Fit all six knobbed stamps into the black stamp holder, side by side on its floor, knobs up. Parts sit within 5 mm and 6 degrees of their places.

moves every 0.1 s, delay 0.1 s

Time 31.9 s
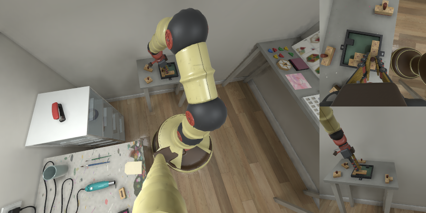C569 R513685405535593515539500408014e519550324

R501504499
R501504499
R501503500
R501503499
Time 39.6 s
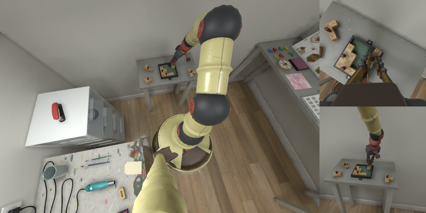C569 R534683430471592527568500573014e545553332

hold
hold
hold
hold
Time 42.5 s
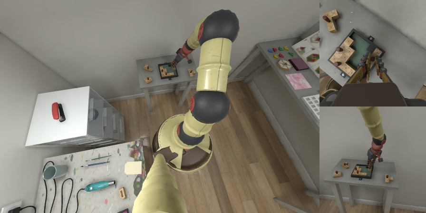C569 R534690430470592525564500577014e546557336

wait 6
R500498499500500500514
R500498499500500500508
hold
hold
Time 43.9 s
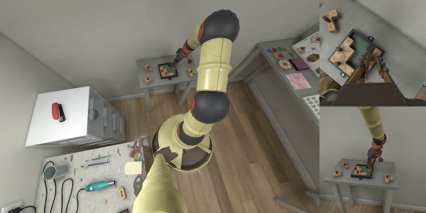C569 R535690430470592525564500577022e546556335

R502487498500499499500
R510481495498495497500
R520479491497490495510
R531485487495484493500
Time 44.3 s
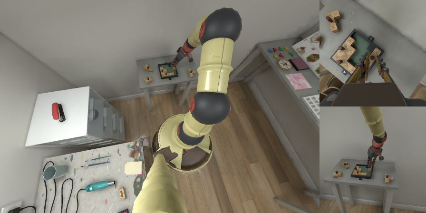C569 R538684429471593522560499580022e547553333

R539493482494480490500
R544497481494478489500
R545499480494478488500
R545502479496478487500
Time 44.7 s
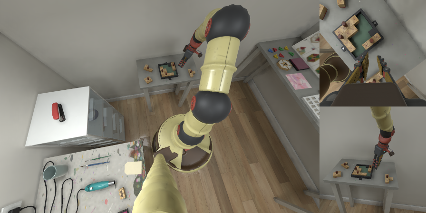C569 R552681423478597510538499592031e550553333

R542506480497478487500
R534512482498482489500
R525518487499487492500
R513520492499493495500
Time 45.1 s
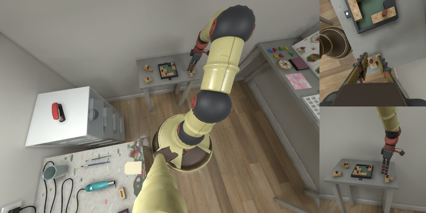C569 R570685416495600501506500600032e554554334

R504518497499497497500
R500512498
R500505498
hold
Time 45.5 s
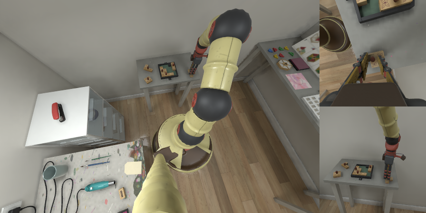C569 R572692415498600499502501600032e554557336

hold
R499499499
hold
hold
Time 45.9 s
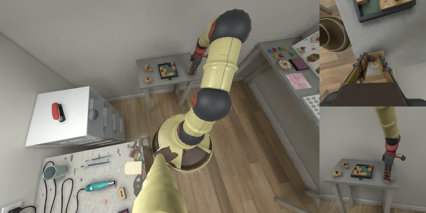C569 R573693415498600499502501600032e554557337

hold
R500498499501500500467
hold
R500498498500500500500
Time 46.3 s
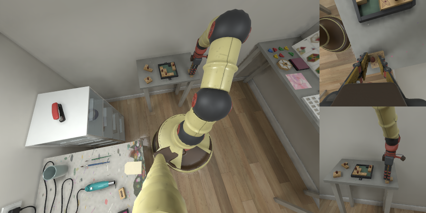C569 R573693415498600500502500600032e554557336

hold
hold
hold
hold
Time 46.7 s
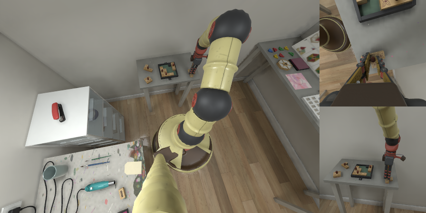C569 R573693415498600500502500600014e554557336

R499498499
hold
hold
R500494499
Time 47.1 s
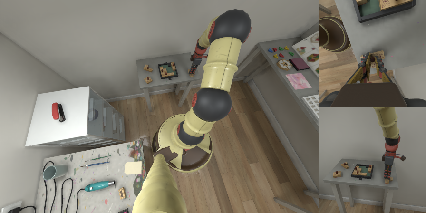C569 R573693415498600500502500600013e554557336

R499489499
R494479501500504500500
R485469503500511500500
R474467507500518500500
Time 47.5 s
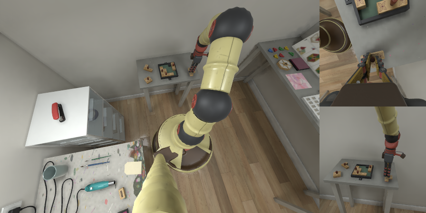C569 R569685416498600500509500600013e552553333

R464473510500525500500
R458484513499530500500
R456493514499532501500
R456498514500532501500
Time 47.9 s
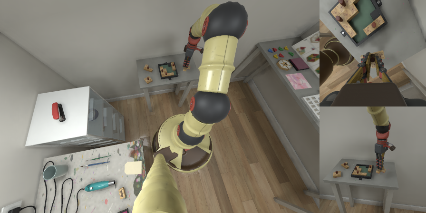C569 R553678421499600500549500587013e544552334

R456498513501532501500
R456498512501532501500
R456498512501532501500
R457499512501532501500
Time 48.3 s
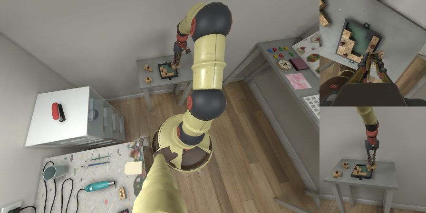C569 R534678426499600501584500554013e537554337

R457500512500532501500
R458504512500530501500
R461512511501528500500
R470515509501522500500
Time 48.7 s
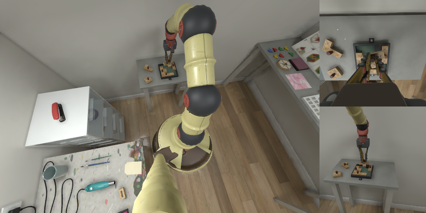C569 R515681430500600501599500511013e528558343

R483511505501513501500
R493505502501506501500
hold
hold
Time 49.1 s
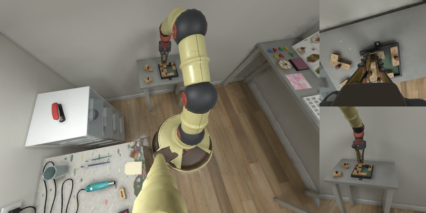C569 R510684432500600502600500499013e526561345

hold
hold
R500500499
R501501499
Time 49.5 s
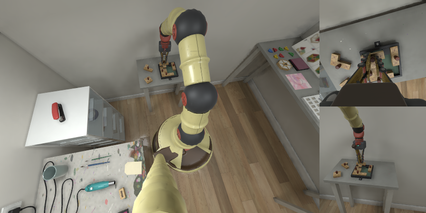C569 R510685432500600502600500499013e526561345

R501503499
R501503499
R500503499
R500503499
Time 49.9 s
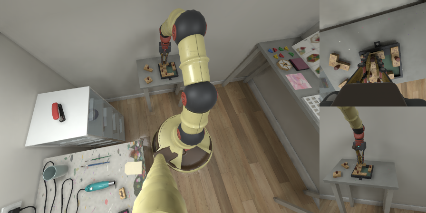C569 R510687432500600502600500499013e526562345

R500504498
R501504499
R500503499
R500502499
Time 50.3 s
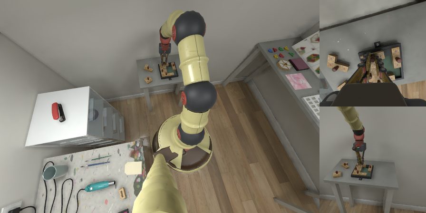C569 R511689432500600502600500499013e526563346

R500501498
R499501498
R499501499
R499502499
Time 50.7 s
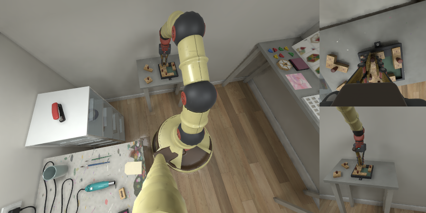C569 R510690432500600502600500499013e526563346

R499502499
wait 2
R499499499500500500514
R499499499500500500509
hold
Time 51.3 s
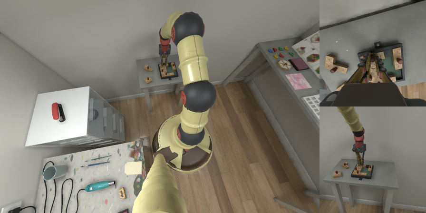C569 R510691432500600502600500499013e525564347

hold
hold
hold
hold
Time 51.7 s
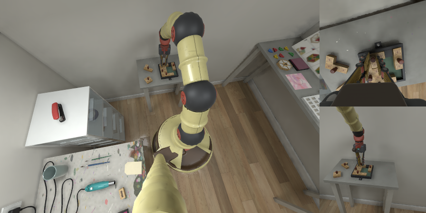C569 R510691432500600502600500499022e526564347

hold
R501495498
R501490498
R500482499
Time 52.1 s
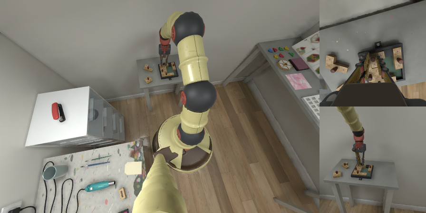C569 R510689432500600502600500499023e526563346

R499474499
R495476494502498500510
R489486486503496500500
R480495475505494500500
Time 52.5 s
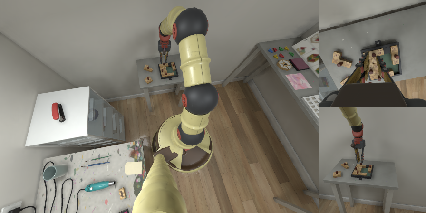C569 R508681429500600505600500502023e525558341

R471498466507491500500
R466498460509489501500
R465498458509489501500
R465499459508489502500
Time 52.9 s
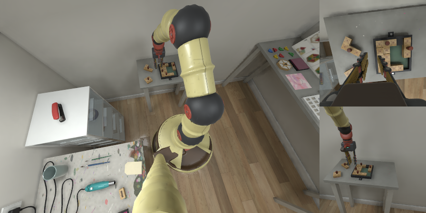C569 R495681413498598517599499517033e522549326

R465499460508489503500
R467500461508489503500
R471501464507490503500
R478506472505492502500
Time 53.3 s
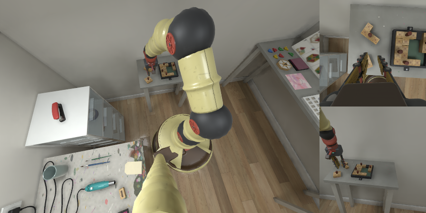C569 R480682397491595529595500532033e520544312

R487512483503495502500
R495516493
R499517498
R500513499
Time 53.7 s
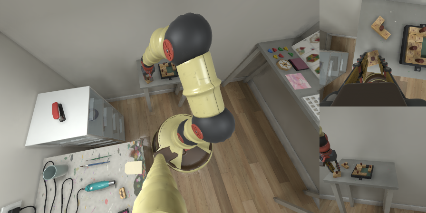C569 R477689393488594531593500536033e517547312

R501507498
R501502499
hold
hold
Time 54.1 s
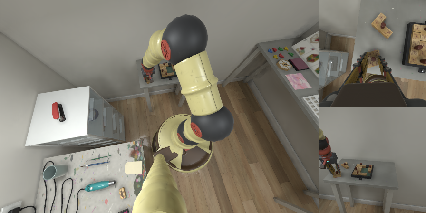C569 R476692392488594531593500536033e517548314

hold
hold
hold
R503498500
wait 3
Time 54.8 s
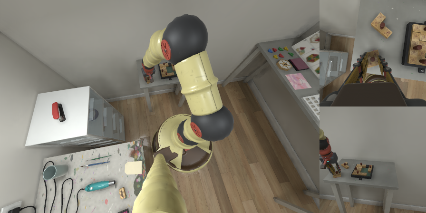C569 R477692392488594531593500536033e517548314

R501498499500500500467
hold
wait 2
R501499500
hold
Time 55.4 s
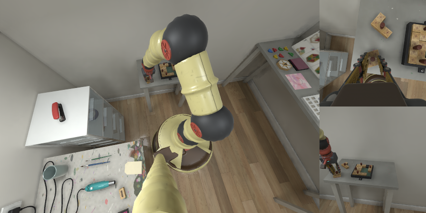C569 R477692392488594530593500536024e517548314

hold
hold
hold
hold
